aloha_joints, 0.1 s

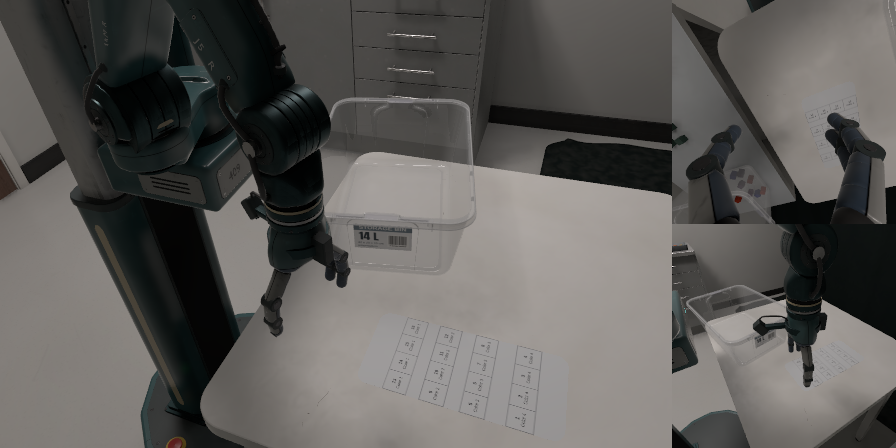R joints 71 -53 18 129 0 33 -88, 347 -211 922, -1 0 -100, 34 94 0, 87, tips 0 -51 123, 10 50 123, -10 50 123. Torso joints 690. Camera 556 -565 1366, -33 71 -63, 93 37 -7
[1.242, -0.932, 0.309, 2.256, -0.001, 0.584, -1.532, 0.82, 0.000, -0.051, 0.123, 0.010, 0.050, 0.123, -0.010, 0.050, 0.123, 0.690]

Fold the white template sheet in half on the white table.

[1.098, -0.871, 0.422, 2.164, 0.000, 0.554, -1.171, 0.70, 0.000, -0.043, 0.123, 0.010, 0.045, 0.123, -0.010, 0.045, 0.123, 0.690]
